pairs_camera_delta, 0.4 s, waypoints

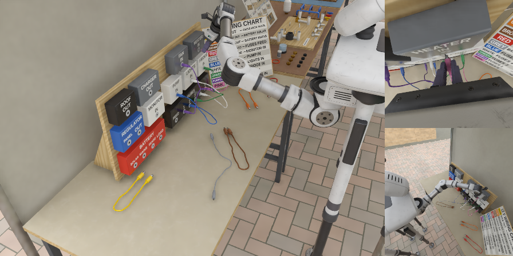R 63 -383 1688, -38 58 72, 46 -55 69, 12. Base. Camera 1051, -4 -79 -61

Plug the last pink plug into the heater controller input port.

position x=-4 y=-1 z=+1 rotation rx=-0.3 ry=+0.5 rz=-0.6 grip=-12 | base forward=+0 left=+0 turn_left=+0.0
